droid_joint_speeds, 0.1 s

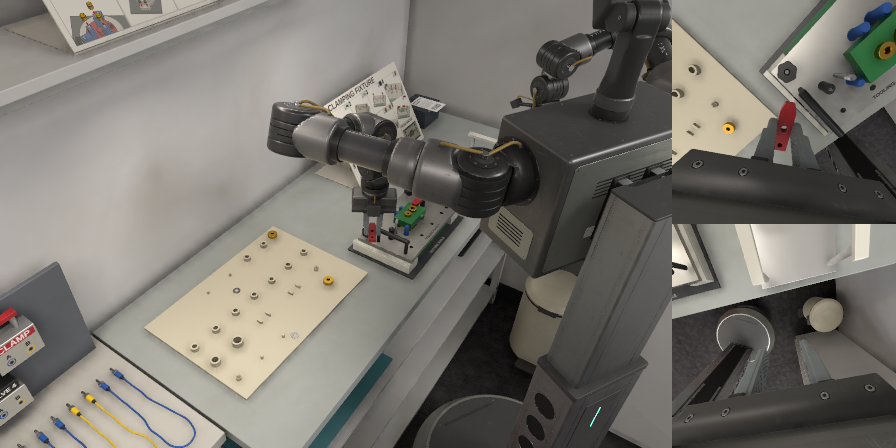R joints 108 37 -116 127 -70 3 -33, 428 -252 200, 0 0 -100, 50 -87 0, 44. L joints 94 42 -114 126 -71 -10 -36, 405 277 126, 0 0 -100, -47 -88 0, 20. Torso joints 856. Base. Camera -552 832 1043, 70 -33 -63, -43 -90 0

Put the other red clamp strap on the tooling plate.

[0.02, 0.00, 0.00, 0.00, 0.00, 0.02, -0.01, 0.60, 0.08, -0.61, 0.09, -0.31, 0.01, 0.25, -0.90, 1.00, -0.008, 0.000, 0.000, 0.00]
